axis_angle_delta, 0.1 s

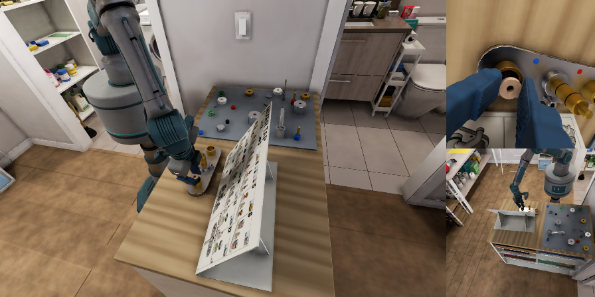R 452 -360 68, 1 24 -97, 4 97 24, 22. Base. Camera 694 -761 615, -23 68 -70, 97 24 -8

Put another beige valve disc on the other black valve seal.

position: 0.0 0.1 -0.4; gripper: 2.0
base: 0.0 0.0 0.0
